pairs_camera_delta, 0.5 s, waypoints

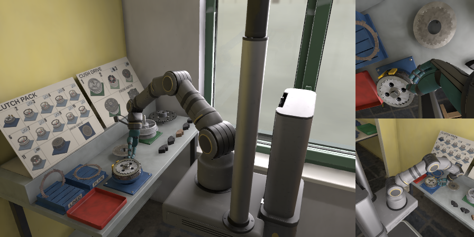R -206 159 1234, -4 76 -65, 4 65 76, 13, tips 13 27 105, 20 52 106, 6 52 105. Base. Camera 744, -2 -91 -42

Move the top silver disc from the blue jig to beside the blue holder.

position x=+0 y=+5 z=-8 rotation rx=-0.6 ry=-0.1 rz=+0.3 grip=-1 thumb thumb_x=+0 thumb_y=+0 thumb_z=+0 index index_x=+0 index_y=+0 index_z=+0 middle middle_x=+0 middle_y=+0 middle_z=+0
